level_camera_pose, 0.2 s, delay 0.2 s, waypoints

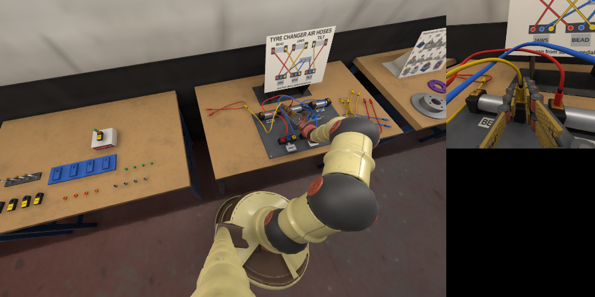R 380 775 644, -46 21 86, 88 -1 47, 12. Base. Camera 864, 0 91 42, 100 0 0
R595694411454521586588499547012 B500500500

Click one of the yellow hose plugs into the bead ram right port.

R595694411454521586588499547000
